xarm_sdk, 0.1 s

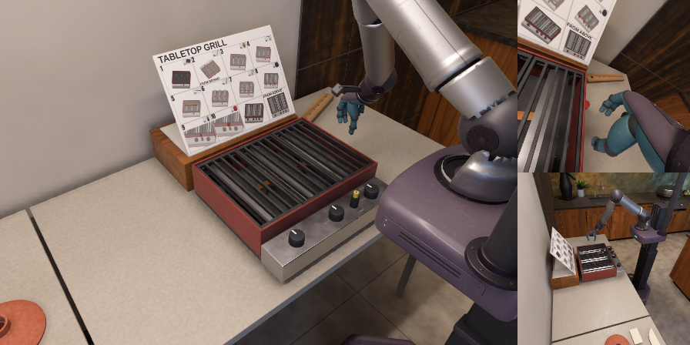R 518 -212 175, -1 0 -100, 89 -45 -1, 49, tips 14 15 124, 24 79 125, 7 79 125, -10 40 66, -21 39 59. Base. Camera -126 641 833, 61 -48 -64, -62 -79 1
arm.set_servo_cartesian([517.8, -211.9, 174.6, -179.7, 0.3, 63.5])
arm.set_gripper_position(435)
arm.move_thumb(14.4, 15.0, 124.0)
arm.move_index(24.1, 79.2, 125.4)
arm.move_middle(6.8, 79.1, 125.1)
arm.move_ring(-9.6, 40.0, 66.3)
arm.move_little(-21.5, 39.4, 59.2)
base.move(0.0, 0.0, 0.0)

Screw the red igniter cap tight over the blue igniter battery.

arm.set_servo_cartesian([549.2, -223.4, 169.3, -179.8, -0.1, 73.3])
arm.set_gripper_position(434)
arm.move_thumb(14.5, 14.7, 124.0)
arm.move_index(24.1, 79.3, 125.4)
arm.move_ring(-9.6, 40.0, 66.4)
arm.move_little(-21.4, 39.4, 59.3)
